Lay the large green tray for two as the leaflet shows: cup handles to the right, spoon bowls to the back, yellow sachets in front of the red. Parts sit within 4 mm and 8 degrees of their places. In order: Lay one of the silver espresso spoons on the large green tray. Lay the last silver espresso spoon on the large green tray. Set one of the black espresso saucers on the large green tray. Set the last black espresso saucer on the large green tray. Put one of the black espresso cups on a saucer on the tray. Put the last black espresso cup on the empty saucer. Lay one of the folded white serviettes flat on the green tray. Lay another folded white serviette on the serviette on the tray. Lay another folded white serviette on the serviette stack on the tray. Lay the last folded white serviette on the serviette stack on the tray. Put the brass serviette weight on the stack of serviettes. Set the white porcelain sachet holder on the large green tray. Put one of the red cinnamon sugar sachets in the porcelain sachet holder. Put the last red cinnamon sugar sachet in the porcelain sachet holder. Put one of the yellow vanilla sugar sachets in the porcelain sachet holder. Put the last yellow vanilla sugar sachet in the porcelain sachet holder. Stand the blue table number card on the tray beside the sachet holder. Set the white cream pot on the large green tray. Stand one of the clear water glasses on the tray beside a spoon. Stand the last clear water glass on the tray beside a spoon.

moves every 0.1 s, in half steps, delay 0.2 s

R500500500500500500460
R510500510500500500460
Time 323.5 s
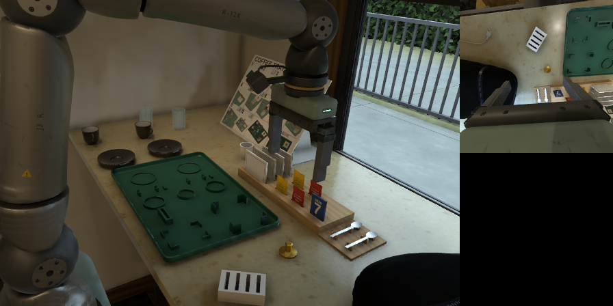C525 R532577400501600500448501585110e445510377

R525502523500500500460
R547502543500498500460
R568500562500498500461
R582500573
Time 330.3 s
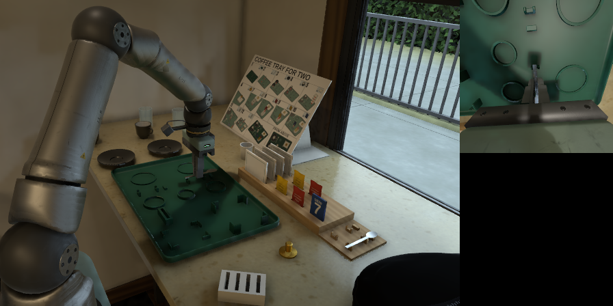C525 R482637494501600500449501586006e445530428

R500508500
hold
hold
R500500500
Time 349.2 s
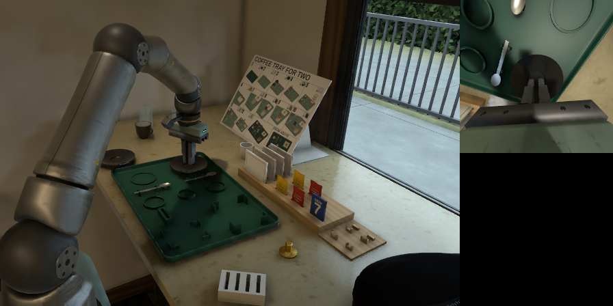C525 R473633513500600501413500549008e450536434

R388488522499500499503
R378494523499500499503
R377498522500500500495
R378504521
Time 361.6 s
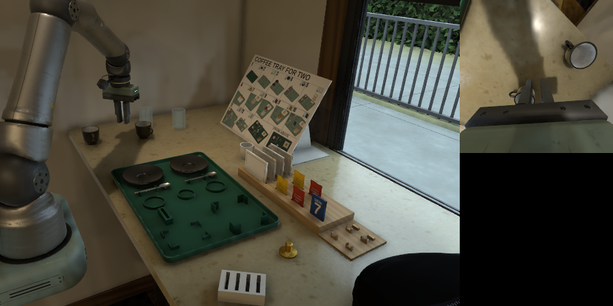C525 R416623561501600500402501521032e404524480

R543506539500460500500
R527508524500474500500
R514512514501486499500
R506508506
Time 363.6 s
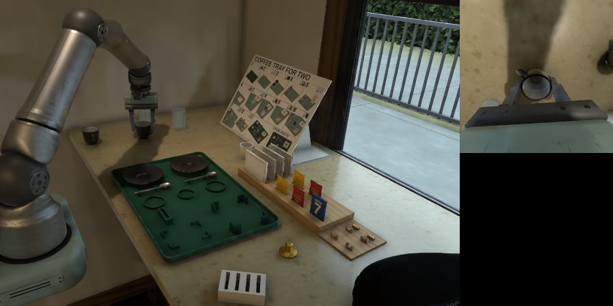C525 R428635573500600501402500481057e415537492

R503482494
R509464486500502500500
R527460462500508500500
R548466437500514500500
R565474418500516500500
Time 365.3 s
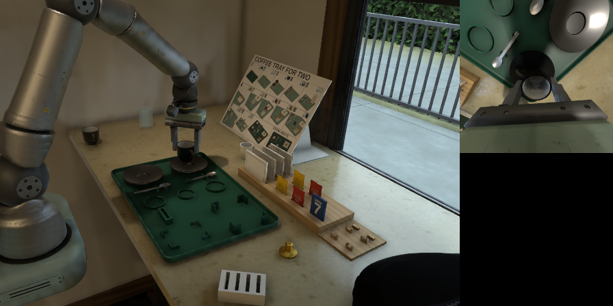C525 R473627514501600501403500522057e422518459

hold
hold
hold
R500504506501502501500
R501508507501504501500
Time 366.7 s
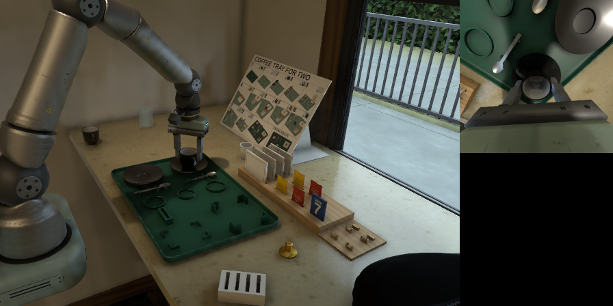C525 R474632514500600501403500525059e425519460

R500500500
R500496500
R501478499
R499458499
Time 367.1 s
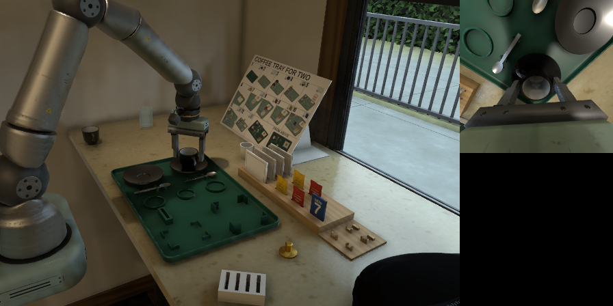C525 R474632514500600500403500525070e425519460

R491454503
R480462511
R450474526
R417482541500500500510
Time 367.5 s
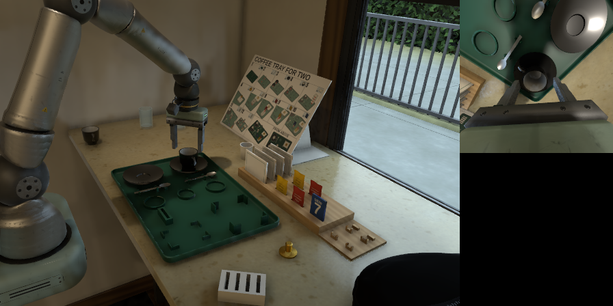C525 R472623515500600501403500525070e421517457

R396488554
R389494558500502500500
R386496558
R386494558
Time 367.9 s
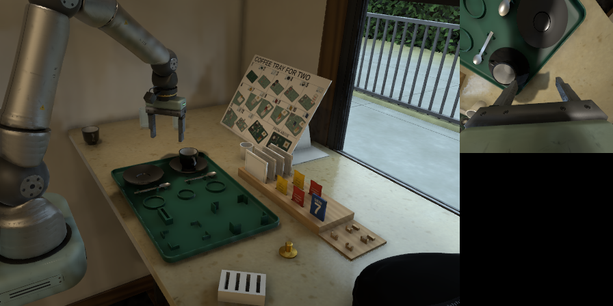C525 R454620524501600501403501526080e415515457

R385498556
R385506556500502500500
R385506556e468510536
R386504558
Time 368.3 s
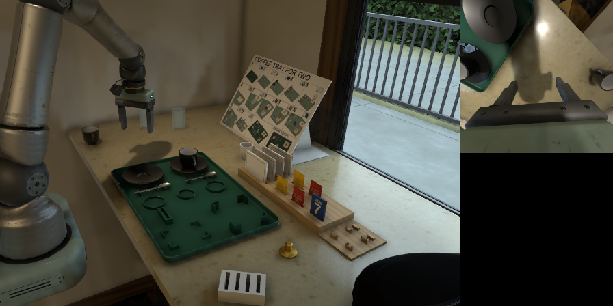C525 R425620538501600501404501527080e407516462

R385504556
R389506555
R400508549500502500500
R417512541
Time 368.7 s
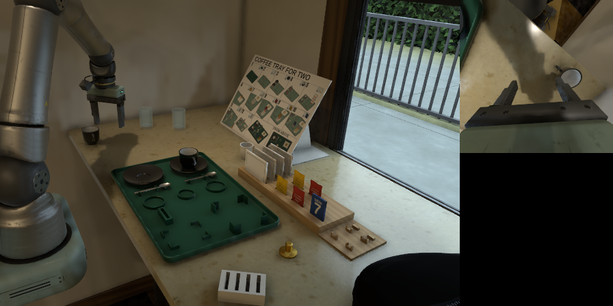C525 R400621551501600500404501527080e400519471

R446518527
R472520514
R490514504
hold
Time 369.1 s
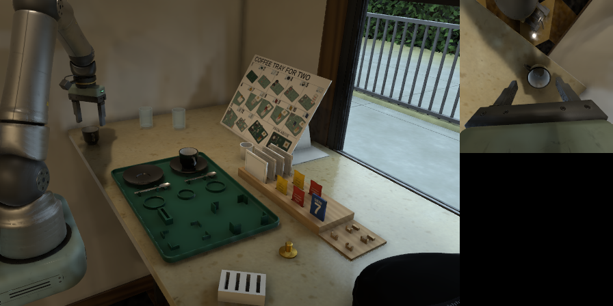C525 R387625557501600500404501528080e396523478

hold
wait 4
R501500499
hold
hold
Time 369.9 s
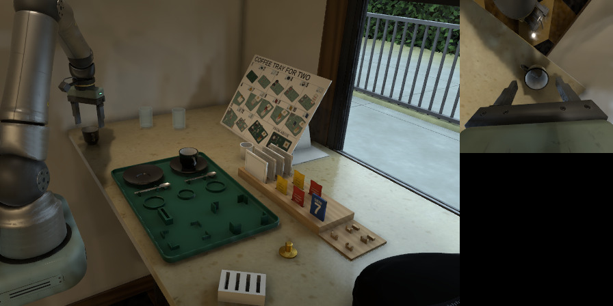C525 R386625557501600500404501528080e396523478

hold
R499510501
R499520501499500501500
R500526503
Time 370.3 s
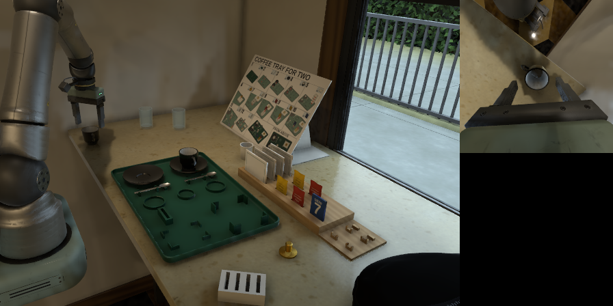C525 R386626557501600500404501528080e396523479

R501526501
R499528499
R499528499
R500518500
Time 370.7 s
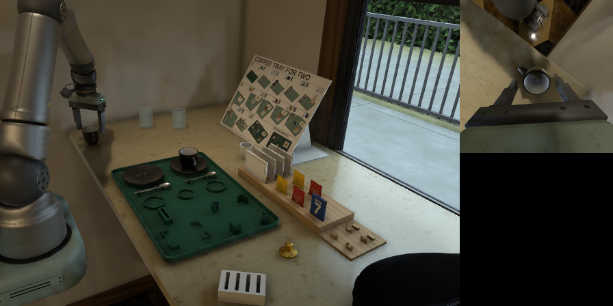C525 R386632557501600500404501528080e396525482

R501510501501500501472
hold
R501502499500500500500
hold
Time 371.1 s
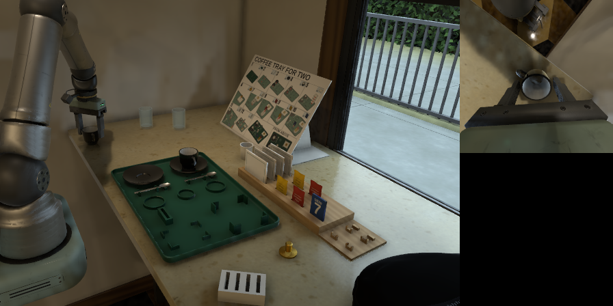C525 R386635557500600500404500528057e397526483

R500496497
R501482496500500500492
R507466490
R529462469
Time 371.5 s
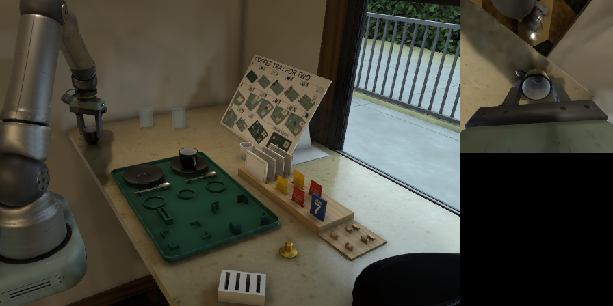C525 R387633557500600500404500528057e397525482

R549466447
R566476430
R573488420499498499500
R578496416
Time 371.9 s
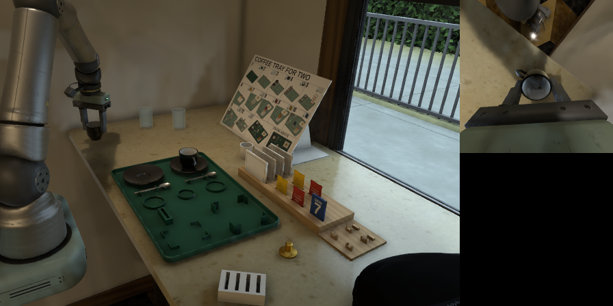C525 R394627548500600501404500528057e399520474

R579498412
R579498409
R578500411
R578500413
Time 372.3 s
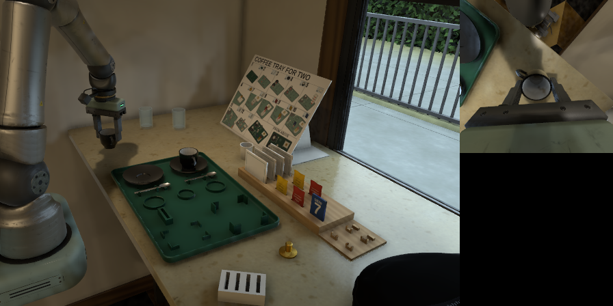C525 R414626526501600500404500527057e402513455

R576498415
R575498416500498500500
R572502419
R563506430
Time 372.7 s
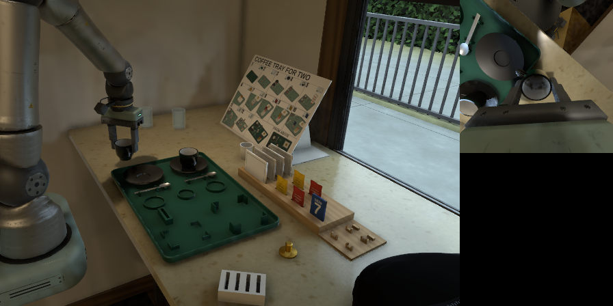C525 R429626510500600501404500527057e402510446

R550512446499500499500
R533516468
R516518485
R506510494
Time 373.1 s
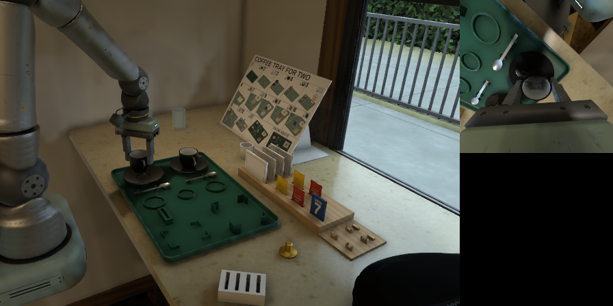C525 R442628495500600500403500526057e403509440

R501502499
hold
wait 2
R503504503500502500500
R503508506
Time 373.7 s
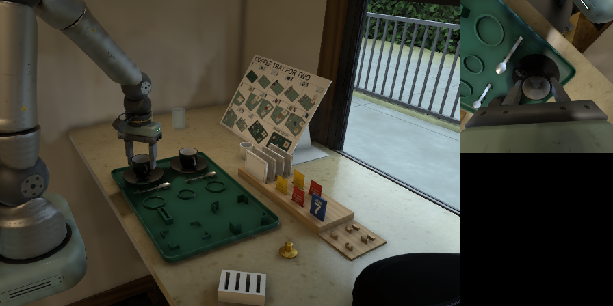C525 R443630494501600500403501526057e403510441

R501512504499502501500
R501512501
hold
R500502500
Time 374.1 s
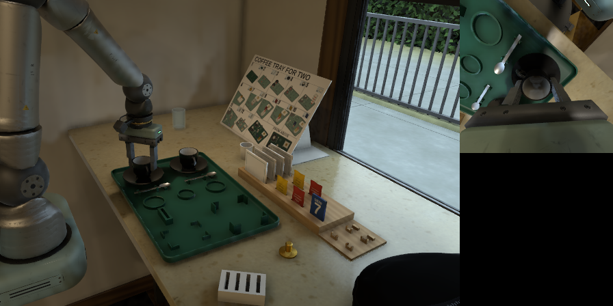C525 R443632495500600500404500527057e405510443

hold
hold
R500502500500500500515
R500502500500500500513
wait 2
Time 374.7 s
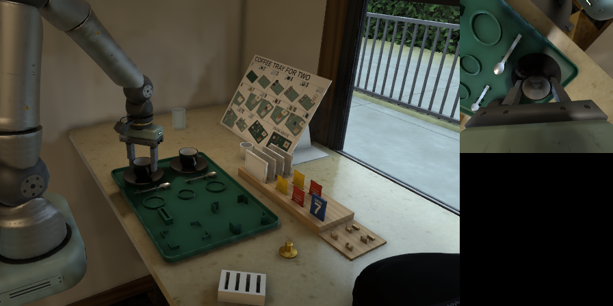C525 R443632495500600500404500528071e405510444

R500490500
R501472499
R504458499503502497500
R511450500506504494500
